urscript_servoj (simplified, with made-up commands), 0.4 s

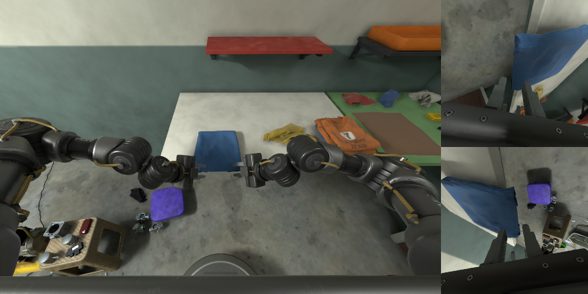R joints 58 35 -73 129 -59 -45 49, 469 -64 869, 47 53 -71, -79 -11 -60, 29. L joints 80 36 -105 130 -35 -46 52, 465 72 867, 48 -52 -71, 79 -9 60, 30. Torso joints 699. Base. Head 0 49. Camera 128 0 1392, 66 0 -75, 0 -100 0
right: servoj([1.0206, 0.6174, -1.2674, 2.2517, -1.0259, -0.7873, 0.8491])
right: rq_move(187)
left: servoj([1.3894, 0.6367, -1.8296, 2.2747, -0.6030, -0.7980, 0.8994])
left: rq_move(186)
set_torso([0.699])
set_base([0.000, 0.000, 0.0000])
set_head([-0.0017, 0.8491])

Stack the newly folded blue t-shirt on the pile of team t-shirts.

right: servoj([0.9728, 0.6198, -1.2627, 2.2600, -0.9767, -0.8679, 0.7852])
right: rq_move(150)
left: servoj([1.3406, 0.6449, -1.8223, 2.2814, -0.5528, -0.8801, 0.8300])
left: rq_move(151)
set_base([0.000, 0.000, -0.0002])
